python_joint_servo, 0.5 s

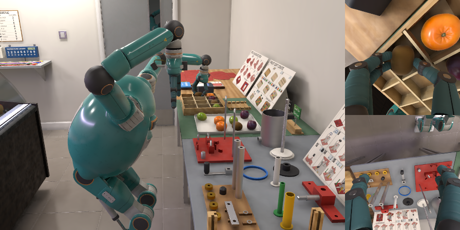R joints 70 135 1 109 144 -112 -55, 288 -350 307, 0 0 -100, 0 100 0, 126, tips 0 -75 146, 12 74 147, -12 74 147. L joints 110 112 -85 85 -82 95 -42, 402 616 55, -17 13 -98, 75 -62 -21, 38, tips 0 28 145, 12 -26 147, -12 -28 147. Torso joints 336. Base. Camera 345 -1449 629, -6 94 -33, 100 5 -2
right.servo_j([1.219, 2.354, 0.012, 1.902, 2.506, -1.962, -0.963])
right.gripper.move(0.126)
right.move_thumb(0.000, -0.075, 0.146)
right.move_index(0.012, 0.074, 0.147)
right.move_middle(-0.012, 0.074, 0.147)
left.servo_j([1.916, 1.963, -1.488, 1.486, -1.427, 1.662, -0.735])
left.gripper.move(0.038)
left.move_thumb(0.000, 0.028, 0.145)
left.move_index(0.012, -0.026, 0.147)
left.move_middle(-0.012, -0.028, 0.147)
torso.move(0.336)
base.move(0.000, 0.000, 0.000)

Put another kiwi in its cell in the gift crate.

left.servo_j([1.894, 1.961, -1.501, 1.498, -1.422, 1.625, -0.727])
left.gripper.move(0.024)
left.move_thumb(0.000, 0.029, 0.145)
left.move_index(0.012, -0.025, 0.147)
left.move_middle(-0.012, -0.027, 0.147)
